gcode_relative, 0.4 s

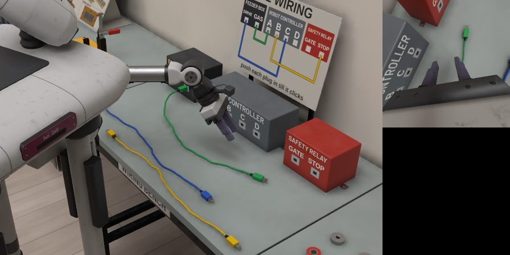R 725 -187 97, 14 -55 -82, -97 -25 0, 40. Base. Camera -581 -849 1049, 72 44 -54, 53 -85 0

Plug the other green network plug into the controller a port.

G91 G1 X-38.8 Y-69.2 Z-19.4 A-0.1 B-0.4 C-13.6 S39.7
